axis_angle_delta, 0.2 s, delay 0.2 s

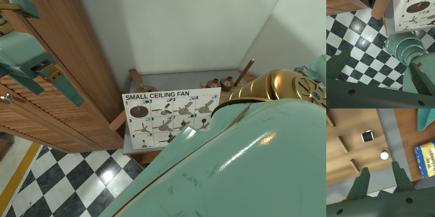R -84 -765 939, 1 1 -100, -74 -67 -1, 43. L 403 -4 1208, 0 0 -100, -89 -46 0, 110. Base. Head -46 54. Camera 106 -52 1392, 41 -42 -81, -72 -70 0

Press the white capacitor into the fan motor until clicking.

right position: -0.9 -0.5 -4.7; rotation: -0.39 0.59 -0.71 0.8
left position: 0.0 0.0 0.0; rotation: 0.60 0.80 0.01 0.1
base: 0.0 0.0 0.0
